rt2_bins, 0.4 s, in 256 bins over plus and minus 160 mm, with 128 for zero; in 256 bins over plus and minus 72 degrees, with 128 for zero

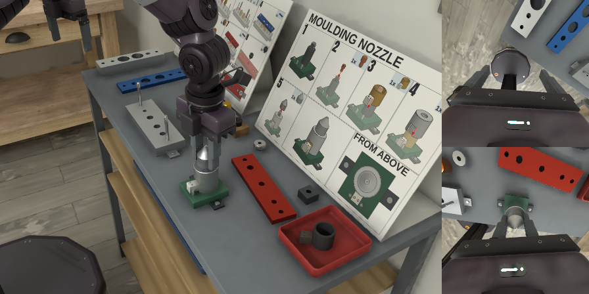R 191 -586 90, -1 0 -100, -24 -97 0, 34. L 374 -32 129, 0 0 -100, 0 -100 0, 110. Base. Camera -350 -953 611, 68 42 -60, 53 -85 1

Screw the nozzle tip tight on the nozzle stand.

0 128 128 128 128 127 45 191 128 128 128 128 128 128 0 128 128 128
